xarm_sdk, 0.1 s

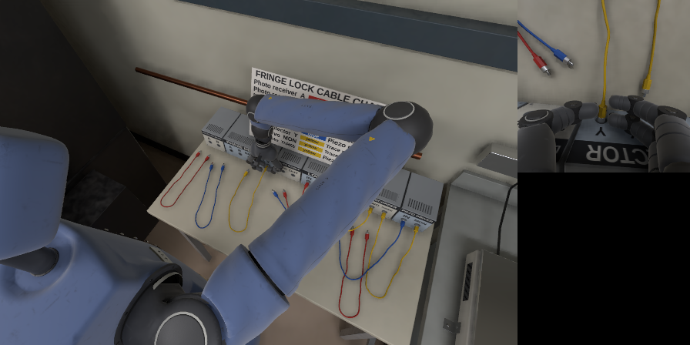R 679 -36 43, 0 0 -100, -5 100 0, 13, tips 0 -19 159, 15 17 159, -15 17 159. Base. Camera 135 -369 1001, 45 31 -84, 47 -88 -7
arm.set_servo_cartesian([678.7, -35.8, 43.4, 179.8, 0.2, -177.4])
arm.set_gripper_position(74)
arm.move_thumb(0.0, -19.0, 158.5)
arm.move_index(15.2, 16.7, 159.3)
arm.move_middle(-15.2, 17.0, 159.5)
base.move(0.0, 0.0, 0.0)

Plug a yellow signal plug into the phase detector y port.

arm.set_servo_cartesian([671.4, -41.8, 64.0, 179.8, 0.2, -177.4])
arm.set_gripper_position(98)
arm.move_thumb(0.0, -20.2, 158.7)
arm.move_index(15.2, 18.7, 160.3)
arm.move_middle(-15.2, 20.4, 159.9)
base.move(-0.3, 0.0, 0.0)
